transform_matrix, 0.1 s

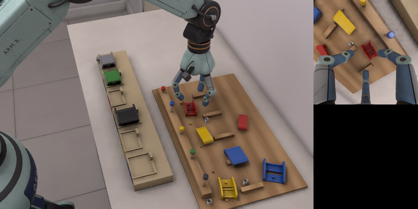R 549 105 62, -2 -17 -98, -38 91 -15, 66, tips 0 -40 146, 36 21 146, -35 21 146. Base. Camera 273 -580 794, 16 67 -73, 97 -23 0
matrix: -0.924 -0.381 -0.023 0.549 -0.371 0.912 -0.171 0.105 0.086 -0.150 -0.985 0.062; gripper: 0.066; thumb: 0.000 -0.040 0.146; index: 0.036 0.021 0.146; middle: -0.035 0.021 0.146
base: 0.000 0.000 0.000

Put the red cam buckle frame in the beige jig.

matrix: -0.925 -0.379 -0.017 0.549 -0.371 0.913 -0.170 0.104 0.080 -0.151 -0.985 0.060; middle: -0.036 0.021 0.146
